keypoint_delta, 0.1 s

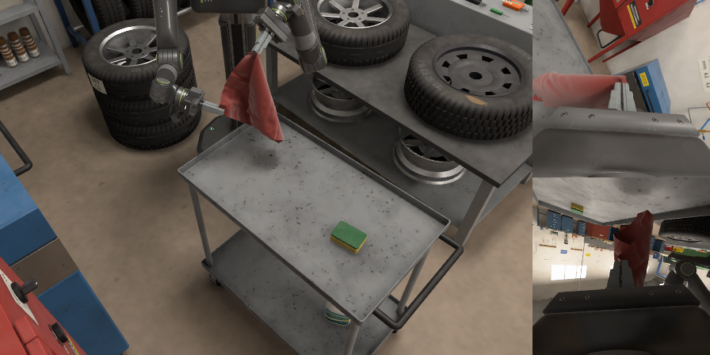R -180 1010 1175, 94 26 -21, 13 29 95, 2. L -50 808 1216, -49 40 -78, -66 -75 2, 2. Camera 2001, -2 76 66, 100 3 0

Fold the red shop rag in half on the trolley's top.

R489481494496514505494513496 L508504503488493505488504508
